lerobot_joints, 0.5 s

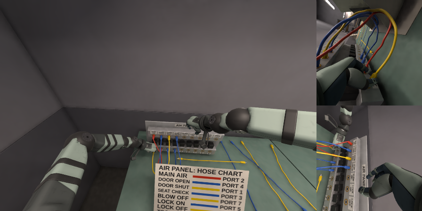R joints 145 31 41 116 32 4 -59, 532 -130 1177, 28 -20 -94, 70 71 6, 17, tips 13 19 105, 13 60 105, 5 37 62, -9 34 55. L joints 90 25 38 74 -10 -19 -116, 565 88 889, 31 -13 -94, -1 99 -14, 3, tips 13 -28 105, 13 -49 105, 5 -38 53, -8 -36 47. Torso joints 846. Base. Camera 143 9 1597, 81 9 -58, 11 -99 0
{"right_j1.pos": 145.0, "right_j2.pos": 31.1, "right_j3.pos": 40.9, "right_j4.pos": 116.5, "right_j5.pos": 31.6, "right_j6.pos": 4.1, "right_j7.pos": -59.0, "right_grip.pos": 21, "right_thumb_x.pos": 12.9, "right_thumb_y.pos": 19.1, "right_thumb_z.pos": 104.6, "right_index_x.pos": 12.9, "right_index_y.pos": 60.0, "right_index_z.pos": 105.3, "right_middle_x.pos": 5.1, "right_middle_y.pos": 36.5, "right_middle_z.pos": 62.5, "right_ring_x.pos": -8.6, "right_ring_y.pos": 33.6, "right_ring_z.pos": 55.4, "left_j1.pos": 89.8, "left_j2.pos": 25.5, "left_j3.pos": 38.3, "left_j4.pos": 74.4, "left_j5.pos": -10.3, "left_j6.pos": -19.1, "left_j7.pos": -115.8, "left_grip.pos": 4, "left_thumb_x.pos": 12.7, "left_thumb_y.pos": -28.0, "left_thumb_z.pos": 104.9, "left_index_x.pos": 13.2, "left_index_y.pos": -49.3, "left_index_z.pos": 105.5, "left_middle_x.pos": 5.4, "left_middle_y.pos": -38.0, "left_middle_z.pos": 52.7, "left_ring_x.pos": -8.2, "left_ring_y.pos": -35.8, "left_ring_z.pos": 47.0, "t1.pos": 846.5, "forward.pos": 0.0, "left.pos": 0.0, "turn_left.pos": 0.0}

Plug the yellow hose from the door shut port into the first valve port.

{"right_j1.pos": 145.0, "right_j2.pos": 31.1, "right_j3.pos": 40.9, "right_j4.pos": 116.5, "right_j5.pos": 31.6, "right_j6.pos": 4.1, "right_j7.pos": -59.0, "right_grip.pos": 20, "right_thumb_x.pos": 13.1, "right_thumb_y.pos": 19.2, "right_thumb_z.pos": 104.6, "right_index_x.pos": 12.9, "right_index_y.pos": 60.0, "right_index_z.pos": 105.3, "right_middle_x.pos": 4.7, "right_middle_y.pos": 37.0, "right_middle_z.pos": 61.8, "right_ring_x.pos": -8.6, "right_ring_y.pos": 33.6, "right_ring_z.pos": 55.5, "left_j1.pos": 89.5, "left_j2.pos": 25.2, "left_j3.pos": 38.4, "left_j4.pos": 73.4, "left_j5.pos": -10.3, "left_j6.pos": -19.8, "left_j7.pos": -115.6, "left_grip.pos": 0, "left_thumb_x.pos": 14.2, "left_thumb_y.pos": -39.6, "left_thumb_z.pos": 101.5, "left_index_x.pos": 14.9, "left_index_y.pos": -38.5, "left_index_z.pos": 101.8, "left_middle_x.pos": 5.4, "left_middle_y.pos": -38.0, "left_middle_z.pos": 52.7, "left_ring_x.pos": -8.2, "left_ring_y.pos": -35.8, "left_ring_z.pos": 47.0, "t1.pos": 846.5, "forward.pos": 0.0, "left.pos": 0.1, "turn_left.pos": 0.0}
